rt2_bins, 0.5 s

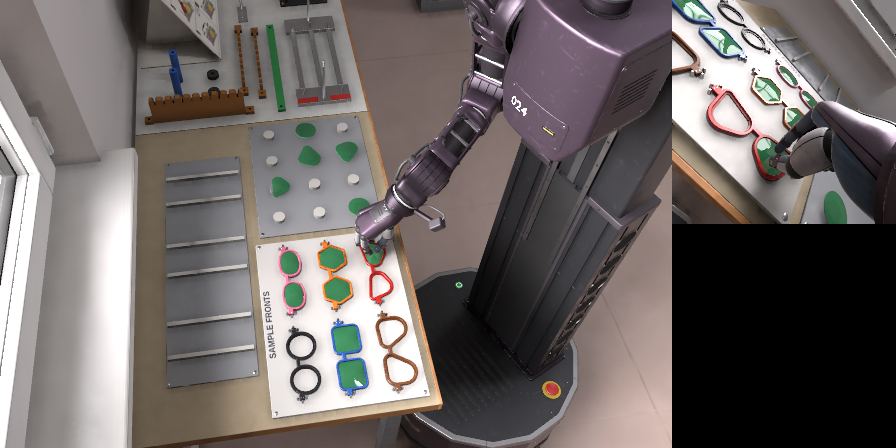R 299 -127 21, 1 1 -100, 96 -28 0, 0, tips 13 30 104, 14 46 106, 6 37 62, -8 34 55, -18 33 50. Base. Camera 761 428 1119, -32 -48 -82, -83 55 1

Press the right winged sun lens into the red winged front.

0 128 128 139 128 128 128 247 128 124 129 127 131 127 128 128 128 128 128 128 128 128 128 128 128 128
